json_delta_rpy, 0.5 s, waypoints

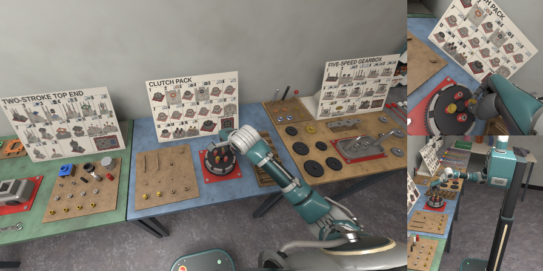R 503 -179 904, 0 -2 -100, 100 7 -1, 2, tips 16 35 124, 16 59 125, 6 44 74, -10 40 66, -22 39 59. Base. Head -11 53. Camera 125 -18 1527, 59 -11 -80, -19 -98 0

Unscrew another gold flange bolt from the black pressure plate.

{"arm": {"position": {"x": 0.1, "y": -0.1, "z": 0.0}, "rotation": {"roll": 0.6, "pitch": 0.2, "yaw": 60.4}, "grip": 0.00, "thumb": {"thumb_x": -0.1, "thumb_y": 11.3, "thumb_z": -3.8}, "index": {"index_x": 2.2, "index_y": -11.0, "index_z": -3.8}, "middle": {"middle_x": 0.0, "middle_y": 0.1, "middle_z": -5.5}, "ring": {"ring_x": 0.1, "ring_y": 0.0, "ring_z": -5.8}, "little": {"little_x": 0.6, "little_y": 0.5, "little_z": -4.6}}, "base": {"forward": 0.1, "left": 0.0, "turn_left": 0.0}}
